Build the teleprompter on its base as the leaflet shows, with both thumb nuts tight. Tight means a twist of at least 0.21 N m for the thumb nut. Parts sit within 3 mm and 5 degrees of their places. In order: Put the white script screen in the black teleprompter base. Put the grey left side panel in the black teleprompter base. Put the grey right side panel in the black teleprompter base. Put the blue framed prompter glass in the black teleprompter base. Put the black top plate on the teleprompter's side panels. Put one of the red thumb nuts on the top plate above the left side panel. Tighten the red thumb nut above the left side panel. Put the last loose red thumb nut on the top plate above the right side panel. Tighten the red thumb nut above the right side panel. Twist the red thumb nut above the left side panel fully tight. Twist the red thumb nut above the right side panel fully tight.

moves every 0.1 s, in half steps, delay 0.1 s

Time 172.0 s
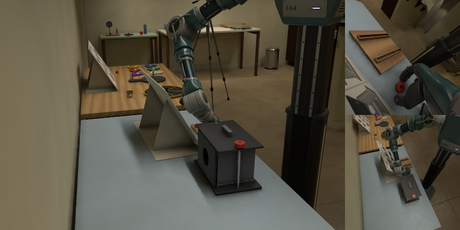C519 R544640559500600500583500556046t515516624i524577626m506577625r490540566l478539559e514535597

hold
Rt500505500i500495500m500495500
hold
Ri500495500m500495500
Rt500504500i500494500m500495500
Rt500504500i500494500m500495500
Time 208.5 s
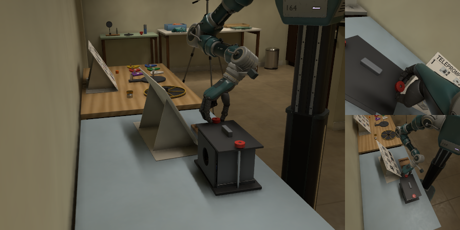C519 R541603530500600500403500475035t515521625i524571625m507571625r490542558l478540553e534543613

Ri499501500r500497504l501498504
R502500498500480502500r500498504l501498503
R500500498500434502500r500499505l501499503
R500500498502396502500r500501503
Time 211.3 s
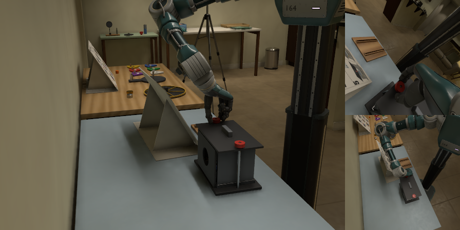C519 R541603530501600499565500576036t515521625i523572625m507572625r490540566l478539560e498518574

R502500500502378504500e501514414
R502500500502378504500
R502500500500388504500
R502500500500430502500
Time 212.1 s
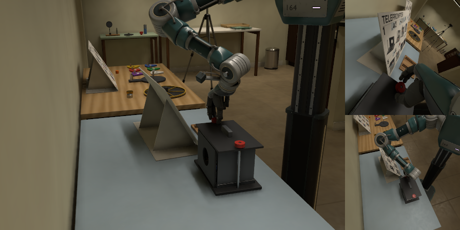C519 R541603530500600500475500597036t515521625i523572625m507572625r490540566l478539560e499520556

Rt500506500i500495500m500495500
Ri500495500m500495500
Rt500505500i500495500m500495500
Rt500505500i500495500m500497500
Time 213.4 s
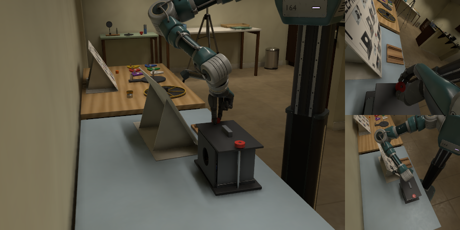C519 R541603530499600500549500587022t515528624i524565625m506566625r490540560l479539554e498519570

R504498500498622498500t502517495m500493498r500501497l500501498
R504498500498622498500i499492498l500501498
R504498500498622498500t501514496i499494498m500494498e514460599
R502498500498622500500t501516496i499493498m500493498r500501499l500501499
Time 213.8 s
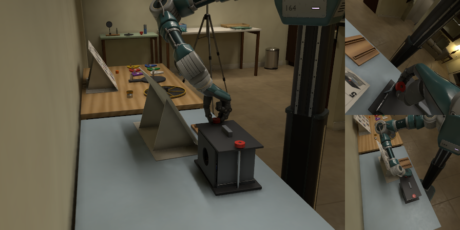C519 R541603531500600501598500519022t515528624i524565625m506565625r490541557l479540552e500514589

R502500498498620500500t502517495l500501499
R502500498498618500500i498492498r500501499
R500500500496612500500r499501499
R500500500496588500500
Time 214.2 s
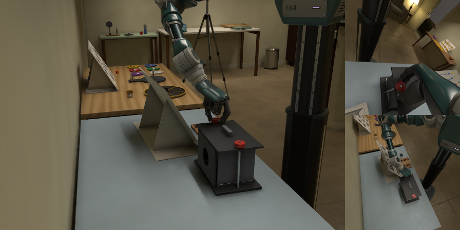C519 R541603531500600501580501441022t515529624i524565625m506566625r490542556l478541551e505506605

R500500498498562500500
R500500498500546502500
R500500498500544502500t500513496r500501499
R500502498500544502500t500515495i498490497
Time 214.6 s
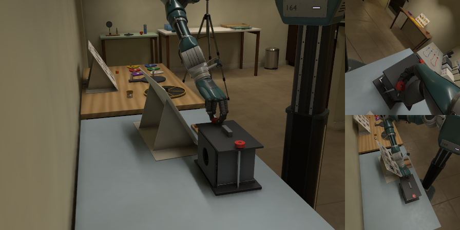C519 R541603531500600500552500415022t516529624i524566625m506566625r490542556l478541551e507503609

R500502498498544500500e518508521
R500502498500544502500
R500502500500546502500
R498502498500546502500
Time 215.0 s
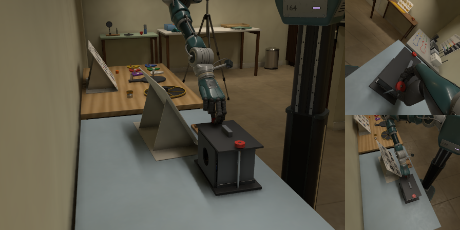C519 R541603530500600500523500403022t515529624i524565625m506565625r490543556l478541551e510504613

R498502500500546500500
R498502500500554500500
R498502500500578502500
R498502498500600502500e539570517
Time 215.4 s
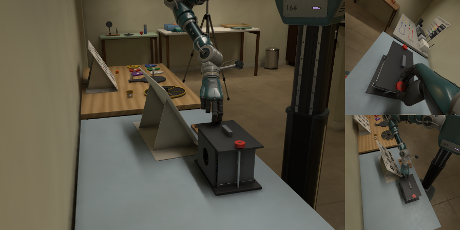C519 R541603530501600500483500401022t515529624i524565625m506565625r490543556l478541551e513509616

R498502500500614502500
R498502500500620502500
R500502500500624502500
R500502502500616500500e590632473
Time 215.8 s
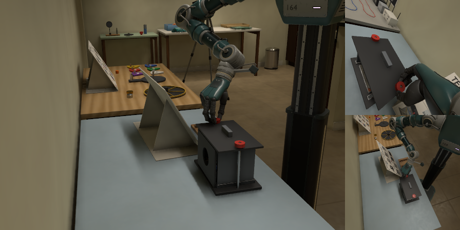C519 R541603530500600499416500445022t515528624i524565625m506564625r490543556l478541551e528533617

R500502502502574500500
R500502502502530502500t499514496i499493498m501496498
Rt499516496i499492498m501495498
Rt500517495
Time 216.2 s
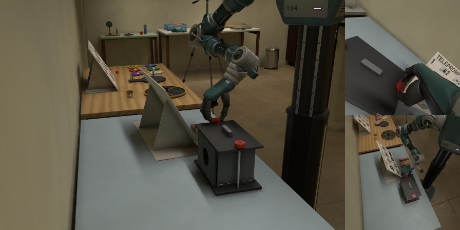C519 R541603530500600499403499477022t515528624i524565625m507564625r490543556l478541551e536544614

R500502502502498500500t500513497i498494499m500496499
Rt500504499i499498499m500499499
Rt500499500i500501500m500501500
Rt500499500i500501500
Rt499499500i500502500m500502500
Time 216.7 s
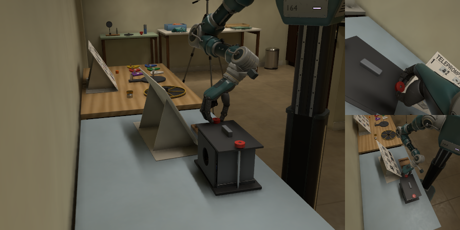C519 R541603530500600499403500477025t516525624i524566625m507565625r490543556l478541551e536544614

Rt499499500i500502500m500503500
Rt499496500i500505500m500506500r500499501l500499501
Rr500499502l501498503
Rr500500505l501498505
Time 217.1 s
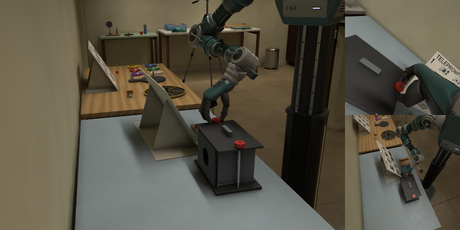C519 R541603531500600500403500476033t515523624i524570625m507570625r490542556l478541552e536544614

R504500498t500499500m499502500r500499504
R504500498500492500500i499501500r500499506
R502500498500452500500l500500502
R500500498500408500500r500499504
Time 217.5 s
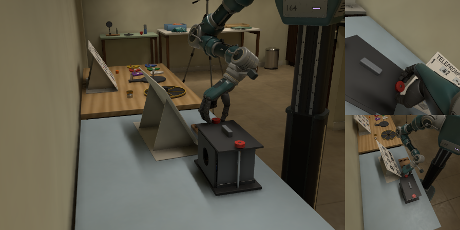C519 R541603530500600500404500471037t515521624i524572625m506572625r490541563l479539556e533540615

R498500500502384500500r500500502l500500502
R500498500502380500500
R502498500500386500500r500500501l501500502
R504498500500392500500
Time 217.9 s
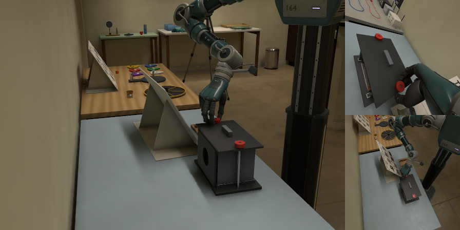C519 R541603530499600501453500412037t515521624i523572625m506573625r490540566l478539558e517515617

R504498500500410498500
R502498498500432498500
R500498498500448498500
R502498498500452500500
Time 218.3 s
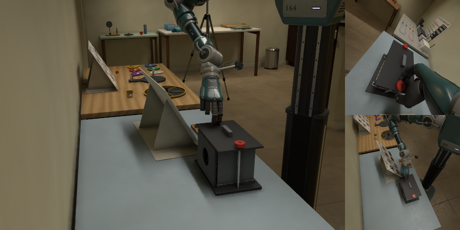C519 R541603530500600501509501400037t515521624i523572625m506573625r490540566l479539560e512506615

R502498498500454500500
R502498498500454500500e480482479
R502498500500454500500
R502498500500454500500e480486475
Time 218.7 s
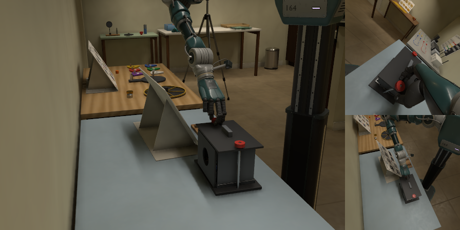C519 R541603530499600500540500408037t515521624i523572625m506573625r490540566l479539560e508503611

R506500500500454500500
R506498498500456500500
R508498499500452498500
R506498500500430500500
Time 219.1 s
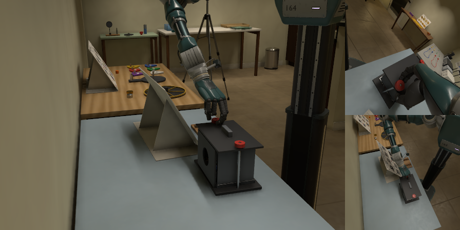C519 R541603531499600500566501425037t515521624i523572625m506573625r490540566l479539560e506504607

R506498498500408500500
R506498496502392500500
R506498498502384500500
R504498498502378502500e477540410
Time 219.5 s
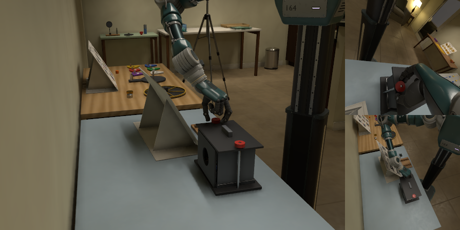C519 R541603530500600500598500481037t515521624i523572625m506573625r490540566l479539560e502511595

R504500500502378502500
R504500500502378502500
R504500502502378502500e488524403
R502500502502378504500
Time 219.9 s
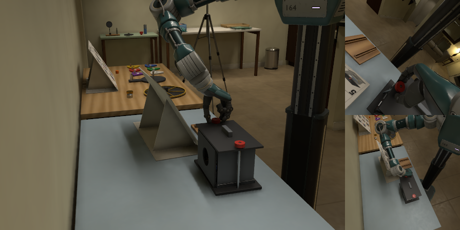C519 R541603530501600499579500561037t515521624i523572625m506573625r490540566l479539560e499518576

R500500500502378504500
R502500500502378504500
R502500500500378502500
R502500500500410502500
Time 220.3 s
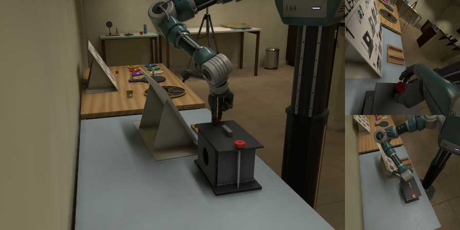C519 R541603530500600500506500600037t515521624i523572625m506573625r490540566l479539560e499521560

R502500500500458502500
hold
R504500500500500502500
hold
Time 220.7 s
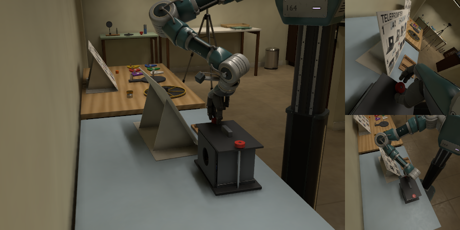C519 R541603531500600500476500597037t515521624i523572625m506573625r490540566l479539560e499521557

Rt500501500i500499500
Rt500505500i500496500m500496500
Ri500496500
Rt500505500i500496500m500496500
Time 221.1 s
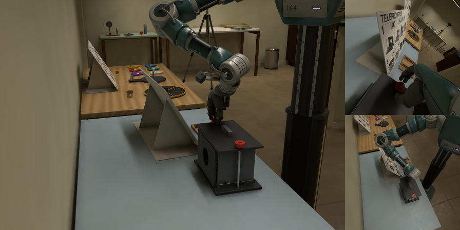C519 R541603530500600500477500597032t515524624i523570625m506570625r490540566l479539560e499521557

Rt500504500i500496500m500496500
Rt500499500i500496500m500496500
Ri500495500m500496500
Rt500503499i500499500m501500500
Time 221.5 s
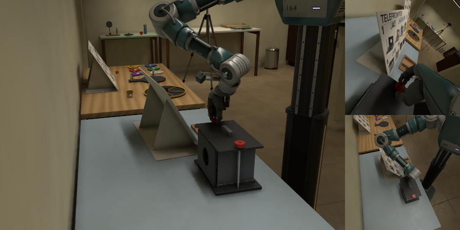C519 R541603530500600500477500597026t515525625i523566625m506566625r490540566l479539560e499521557

Rt501518496i499493498m500494498r500500498l500500499
Rt503532489i498487495m499488494r500500497l500500497
Rt504537484i498482493m499483492r500500497
R502500502500534500500r500500497l501501497e497494514
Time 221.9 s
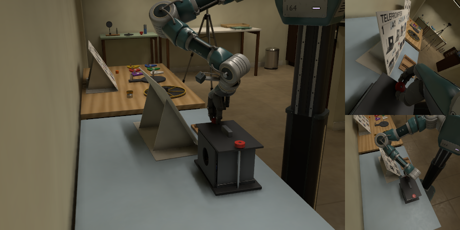C519 R541603530500600500477500597022t515528624i523564625m506565624r490540564l479539557e499521557

R504500502500580500500i497481493m500483492r500500497
R504500500498614500500r500500497l501501498
R504500500498622500500r500500497l500500498
R504500500498622498500
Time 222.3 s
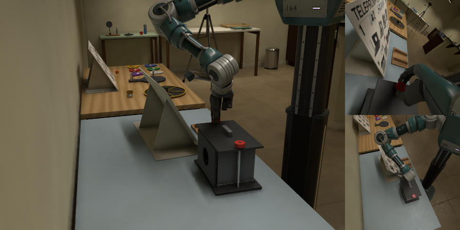C519 R541603530499600500533500594021t515529624i524564625m507565624r490540561l479540555e499520568

R504500500498622498500r500501497l500500498e503476592
R504500498498622500500
R504500498498622500500
R502500498496622500500t504536484r500501499l500501499
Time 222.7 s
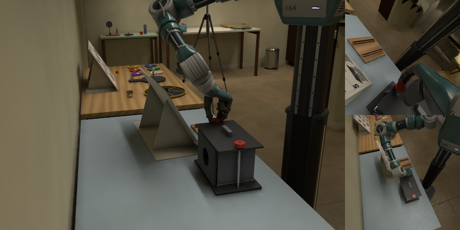C519 R541603531499600501593500536021t515528624i523564625m507565624r490541558l479540552e500515587

R502500498496622500500
R500502498496618500500
R500502498498612500500r499501499l500501499
R500500496498588500500
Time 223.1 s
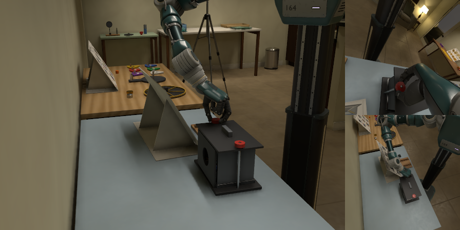C519 R541603531500600501589500454021t515529624i523564625m507565624r490542557l478541551e505507604

R500500496498548500500
hold
hold
hold
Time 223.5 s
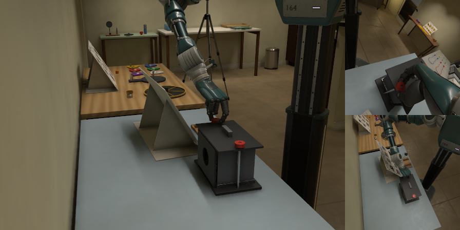C519 R541603531500600500570500429021t515529624i523564625m507565624r490542556l478542551e506505607

R498502496500518502500
R498502496500536502500
R498502498498544502500
R498502498498542502500
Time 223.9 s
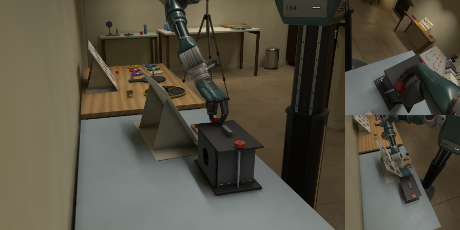C519 R542603530500600500558500419021t515529624i523564625m507565624r490542556l478542551e507503609

R498502496500530502500
hold
hold
hold
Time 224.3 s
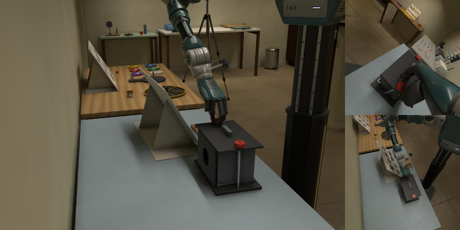C519 R542603530500600500543500410021t514529624i523563625m507565624r490542556l478542551e508503610

R496502498500518502500
R496502498500534502500e516508519
R496502498500544502500
R496502498500544502500t507535485i498483494m498481492r500501500
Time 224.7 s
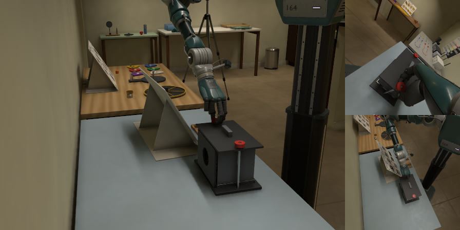C519 R542603530501600500530500405021t513529624i524563625m507565624r490542556l478542551e510505613

R494502498500532504500
hold
R496502496500504502500
hold
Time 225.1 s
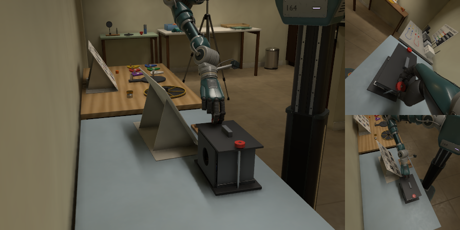C519 R542603530500600500512500401019t512530624i526563625m505564624r490543556l478542551e511506615

Rt510535484m500483492
R498502498500502502500
R498504498502524502500
R498504498502552502500t510535485i495482493
